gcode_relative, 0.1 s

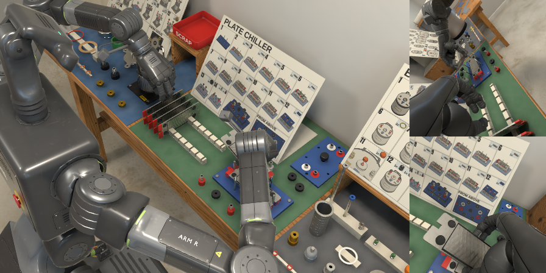R 478 -191 131, -9 33 -94, 99 11 -6, 55, tips 16 11 124, 24 81 125, 7 80 125, -10 43 56, -22 42 51. L 390 104 197, 16 2 -99, -10 100 0, 14, tips 15 -32 124, 24 -61 125, 6 -61 125, -10 -40 66, -22 -39 60. Base. Camera -105 -747 1103, 41 53 -75, 79 -61 0

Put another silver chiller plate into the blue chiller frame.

T1 G91 G1 X-0.5 Y-6.3 Z-4.9 A-3.5 B-0.9 C-0.6 S39.7
T2 G91 G1 X-1.2 Y1.4 Z-17.3 A-0.2 B0.4 C-0.9 S13.8
